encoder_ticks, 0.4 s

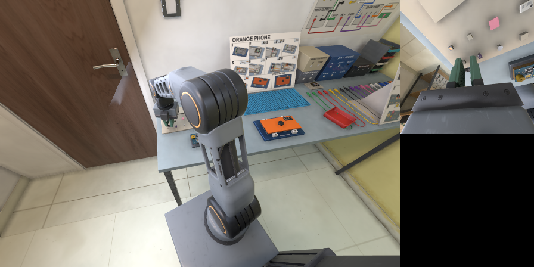R joints -5 18 102 0 59 37, 501 37 44, 0 0 -100, -54 -84 0, 14. Torso joints 372. Base. Head -27 51. Camera 8 132 545, 56 -29 -77, -46 -89 0
1994,2257,3209,2050,2724,2473,14,372,0,0,2048,1737,2623

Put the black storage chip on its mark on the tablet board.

2112,2124,3378,2051,2687,2816,13,372,0,0,2048,1738,2621
